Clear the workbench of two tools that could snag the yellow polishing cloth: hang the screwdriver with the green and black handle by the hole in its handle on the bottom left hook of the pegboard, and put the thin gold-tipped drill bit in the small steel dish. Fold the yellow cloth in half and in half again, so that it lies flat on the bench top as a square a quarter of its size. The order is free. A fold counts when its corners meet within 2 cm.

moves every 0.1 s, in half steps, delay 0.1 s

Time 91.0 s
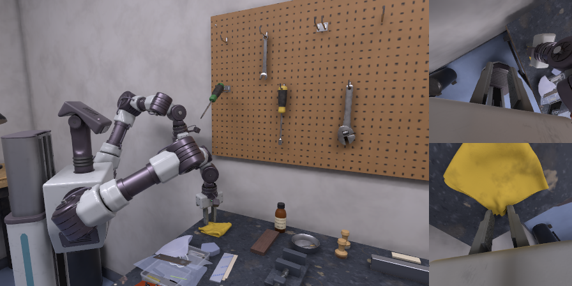C510 R495633504500600504417503444027e477543445 L471572532520598506531500405030e401504556

hold
R496510496
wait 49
R496506498
R496494498
R496478496500498502531
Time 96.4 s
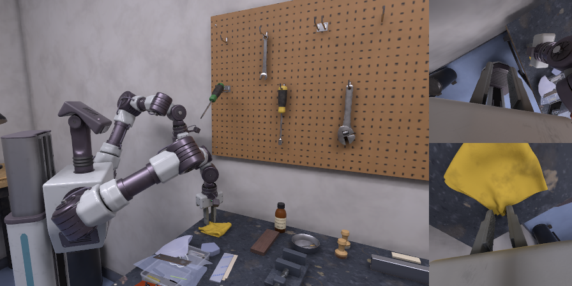C510 R495633504500600504417502444024e476543445 L471572532520598506531500405030e401504556

R502458490500494502500
R512448478500488500500
R531458456498474498500
R547476437496460498500
R557486427496454500500e494480474
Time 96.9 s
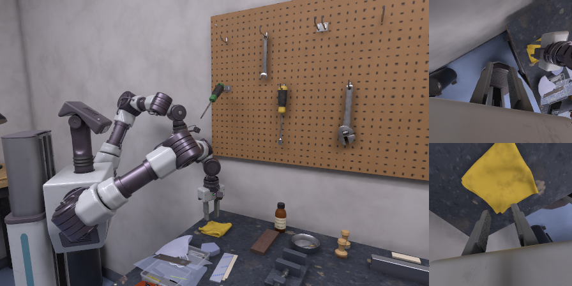C510 R498624499500600503423502436046e474537442 L471572532520598506531500405030e401504556

R553488431496456500500
R533492456496472498500
R510496484498488498500
hold
hold
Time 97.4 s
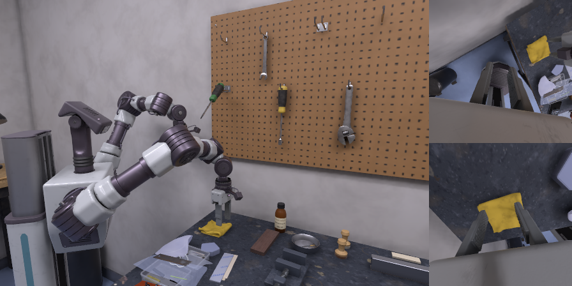C510 R508622486500600500445500416055e473533437 L471572532520598506531500405030e401504556

R498522492500498500500
R500540486500494500500
R500540488
R500526496
R498520500
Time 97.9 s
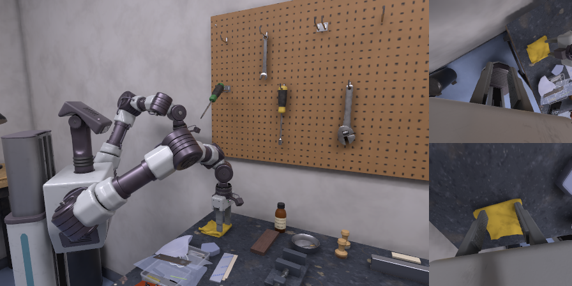C510 R509628484500600499448500415055e475536435 L471572532520598506531500405030e401504556

R498518500
hold
R498506498
hold
L500500498
